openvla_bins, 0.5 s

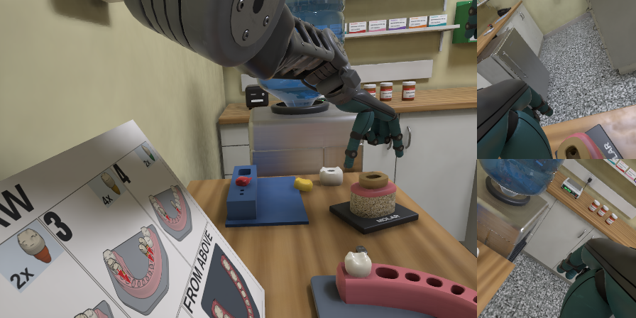R 433 -221 534, 8 95 29, 7 -30 95, 96, tips 15 -12 123, 21 106 124, 4 106 125, -13 107 122. L 264 -4 613, 10 96 27, -95 18 -27, 71, tips 15 12 123, 15 -105 124, 6 -43 74, -10 -40 66. Base. Camera 323, -8 -95 -29

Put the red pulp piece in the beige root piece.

128 128 128 128 128 128 255 128 128 128 128 128 128 128 128 128 128 128 128 115 119 127 123 89 101 91 128 107 130 127 148 130 128 128 128 128 128 128 128 128 128
